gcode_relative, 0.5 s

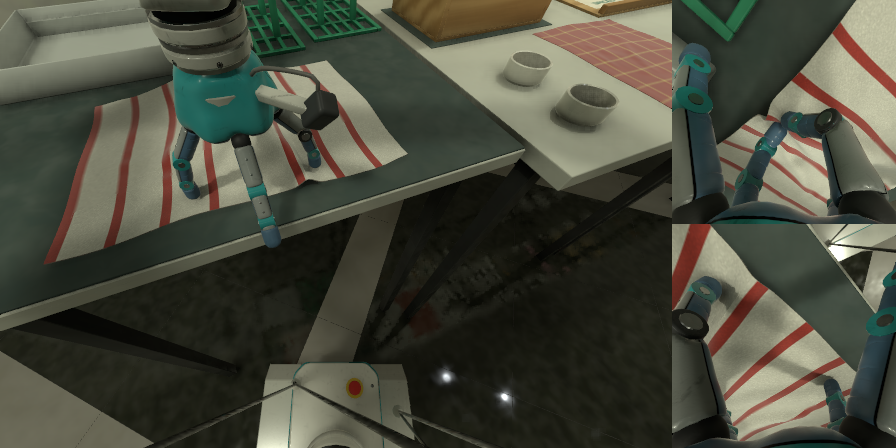R 360 92 11, 3 1 -100, -35 94 0, 124, tips 0 -69 123, 95 0 109, 0 68 123, -95 0 109. L 562 171 52, 3 1 -100, 34 -94 0, 0, tips 0 6 120, 77 0 121, 0 -6 120, -76 0 122. Base. Head 0 56. Camera 147 0 226, 56 0 -83, 0 -100 0

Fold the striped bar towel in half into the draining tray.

T1 G91 G1 X-0.8 Y0.0 Z1.0 A0.0 B0.0 C0.0 S46.2
T1 M100 (thumb) 0.0 28.9 -0.3
T1 M100 (index) -10.2 0.0 8.7
T1 M100 (middle) 0.0 -41.9 -2.5
T1 M100 (ring) 10.2 0.0 8.6
T2 G91 G1 X0.0 Y0.0 Z0.0 A0.0 B0.0 C0.0 S0.3
